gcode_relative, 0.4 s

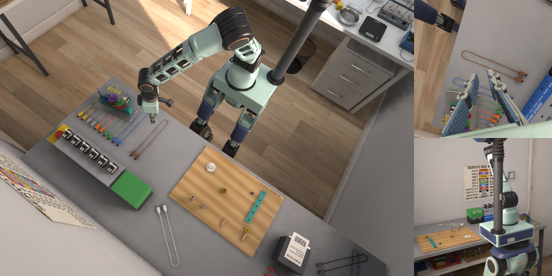R 412 -221 155, 0 -1 -100, 80 60 0, 23. Base. Camera 781 187 1173, -39 -14 -91, -56 82 11

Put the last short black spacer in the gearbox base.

G91 G1 X-1.6 Y108.5 Z-12.9 A0.1 B-0.2 C-0.5 S22.8
